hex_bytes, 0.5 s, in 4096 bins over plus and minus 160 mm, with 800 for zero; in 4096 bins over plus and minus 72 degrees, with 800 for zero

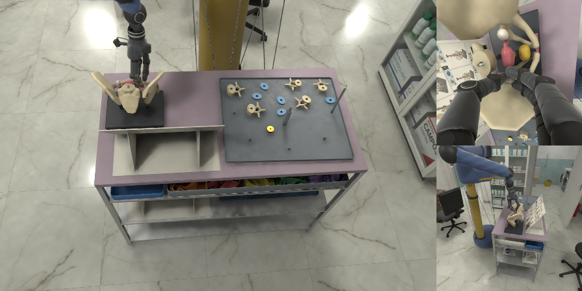R -238 1092 934, -4 97 -24, 17 25 95, 1, tips 0 -15 177, 15 2 175, -15 16 179. Base. Camera 2159, 5 86 51, 100 -6 0

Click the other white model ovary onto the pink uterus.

80381182E800800800FFF800800800800800800800800800800800800
